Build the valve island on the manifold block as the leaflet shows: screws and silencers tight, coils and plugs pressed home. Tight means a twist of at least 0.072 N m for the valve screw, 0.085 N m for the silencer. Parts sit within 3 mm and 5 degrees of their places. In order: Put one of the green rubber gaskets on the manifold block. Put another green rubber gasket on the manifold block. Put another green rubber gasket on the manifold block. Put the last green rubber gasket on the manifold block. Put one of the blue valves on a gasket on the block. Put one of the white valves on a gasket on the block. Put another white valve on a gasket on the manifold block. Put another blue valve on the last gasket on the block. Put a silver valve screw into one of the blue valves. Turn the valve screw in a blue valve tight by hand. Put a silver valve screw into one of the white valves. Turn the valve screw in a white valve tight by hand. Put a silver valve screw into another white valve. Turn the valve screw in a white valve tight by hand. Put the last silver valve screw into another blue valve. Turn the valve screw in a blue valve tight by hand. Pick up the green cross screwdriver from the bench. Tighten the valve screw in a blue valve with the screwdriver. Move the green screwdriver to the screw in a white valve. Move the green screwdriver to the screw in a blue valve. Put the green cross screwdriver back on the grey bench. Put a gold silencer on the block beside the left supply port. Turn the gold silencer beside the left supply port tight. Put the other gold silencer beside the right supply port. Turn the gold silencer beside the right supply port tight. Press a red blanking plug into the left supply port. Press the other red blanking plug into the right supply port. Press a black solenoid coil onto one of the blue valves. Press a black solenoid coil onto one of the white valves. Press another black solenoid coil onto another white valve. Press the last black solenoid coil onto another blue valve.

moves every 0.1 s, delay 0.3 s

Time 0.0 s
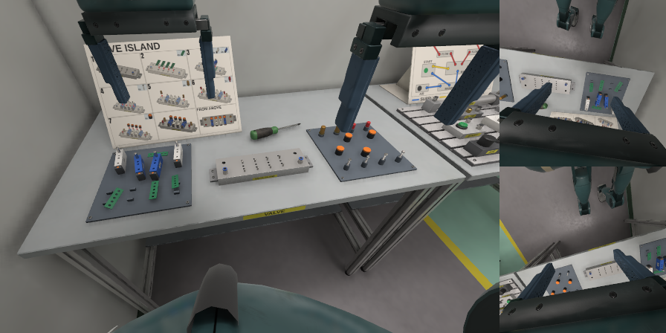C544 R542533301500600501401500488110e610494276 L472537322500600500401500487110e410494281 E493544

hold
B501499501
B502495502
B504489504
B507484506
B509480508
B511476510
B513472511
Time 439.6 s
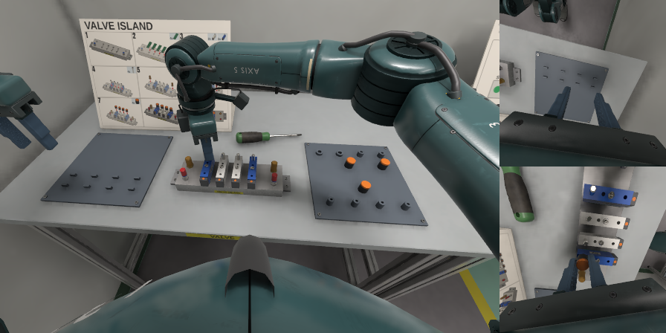C548 R478591343500600501527501404021e545531312 L399572327500600500400500507045e370527257 E500548

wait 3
R500500500500500500510
R500500500500500500507
hold
hold
R500499500500500500505
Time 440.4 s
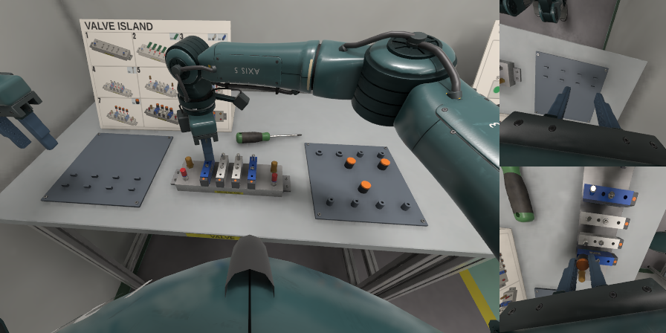C548 R478591343500600501527501404025e545531312 L399572327500600500400500507045e370527257 E500548

R501491500
R504481499
R519481497
R538487494
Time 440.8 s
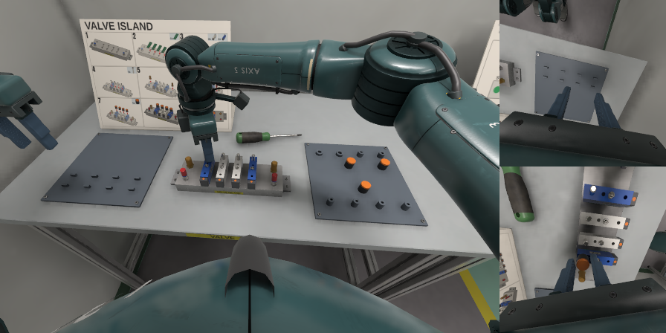C548 R478591343500600501527501404033e545531312 L399572327500600500400500507045e370527257 E500548

R550494493
R554497491
R554499491
R554500491
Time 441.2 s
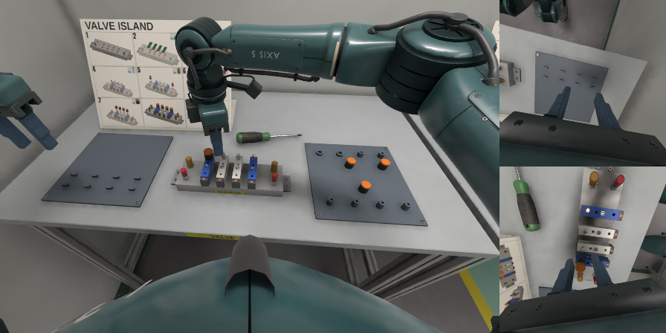C548 R486584341500600501527501404033e555526312 L399572327500600500400500507045e371527257 E500548

R554500491
R555500491
R554500491
R554500491
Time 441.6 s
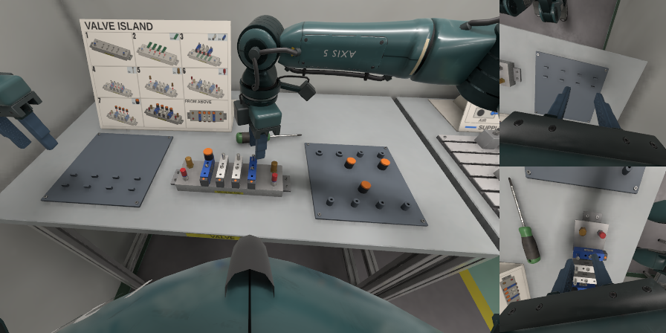C548 R509583337500600501527501404033e579525310 L399572327500600500400500507045e370527257 E500548

R554501491
R554501491
R553502492
R553505492
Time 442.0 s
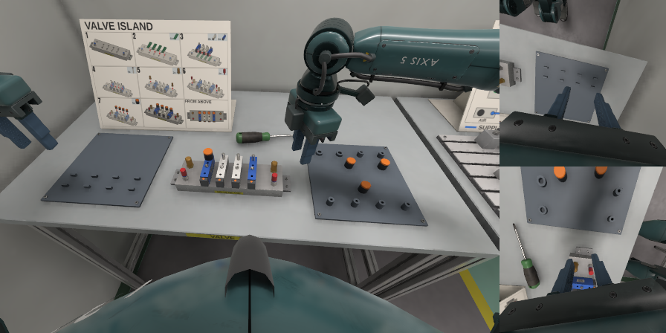C548 R533583333500600501527501404033e600526300 L399572327500600500400500507045e370527257 E500548

R550512492
R545518492e524506468
R531520495e515507479
R515518497e507507490
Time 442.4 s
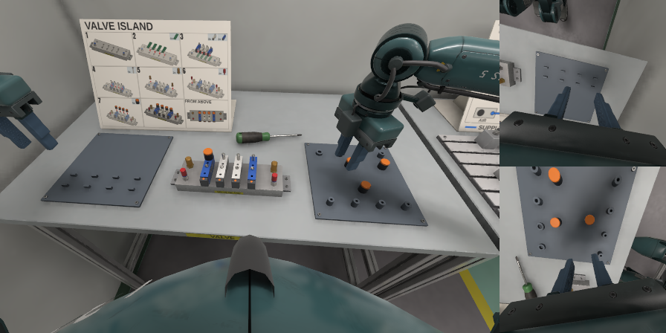C548 R557584329500600501527501404033e617529286 L399572327500600500400500507045e370527257 E500548

R506513499
hold
hold
hold
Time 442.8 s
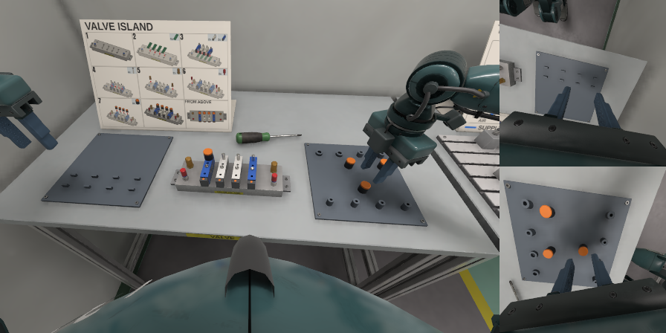C548 R570592326500600500527500404033e625532276 L399572327500600501400500507045e370527257 E500548

R499509500
R499518500
R500520500
R500517500
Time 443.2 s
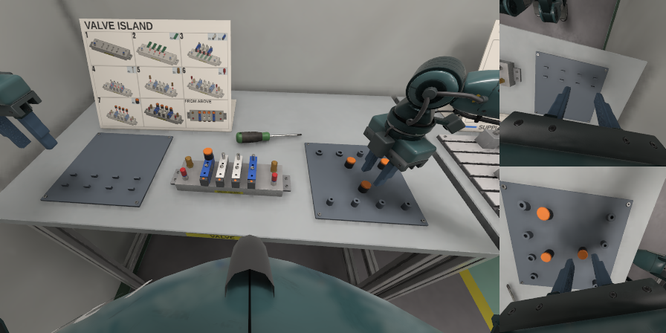C548 R571593326500600500527500404033e625532276 L399571327500600500400500507045e370527257 E500548

R500513500
R500509500
R500505500
hold
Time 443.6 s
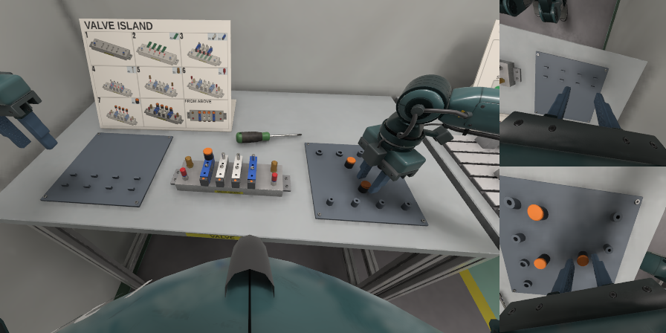C548 R571601326500600500527500404033e625535277 L399571327500600500400500507045e370527257 E500548

hold
R500500500500500500477
hold
hold
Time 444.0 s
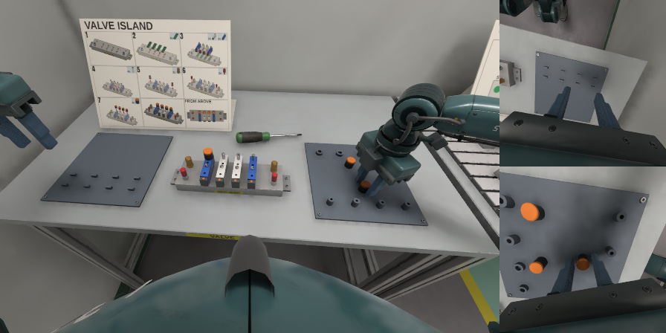C548 R571604326500600500527500404033e625536277 L399571327500600500400500507045e370527257 E500548

hold
hold
hold
R500490500
